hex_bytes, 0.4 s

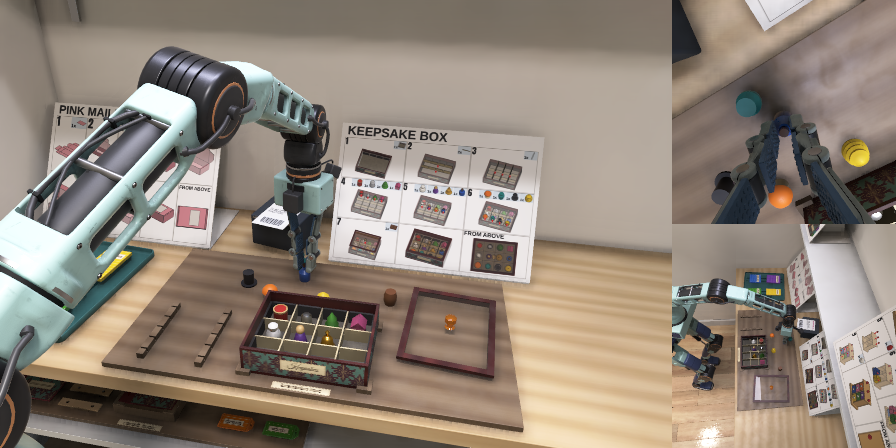R -53 566 881, 0 100 0, 90 0 -43, 15. Base. Camera 626, 1 48 88, 100 -2 0

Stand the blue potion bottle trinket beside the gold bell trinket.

8008007C6800800800F24800800800
